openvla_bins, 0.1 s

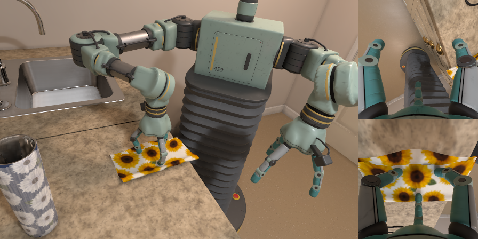R -81 101 763, -10 81 58, 99 10 3, 77, tips 0 -46 146, 39 23 147, -41 24 147. L 244 128 579, -26 83 50, -87 3 -50, 142, tips 0 82 147, 71 -41 146, -71 -41 147. Camera 547, 10 -81 -58

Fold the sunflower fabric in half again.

128 128 128 128 129 129 139 128 128 128 128 128 128 128 128 128 128 128 128 128 128 128 255 128 128 128 128 128 128 128 128 128
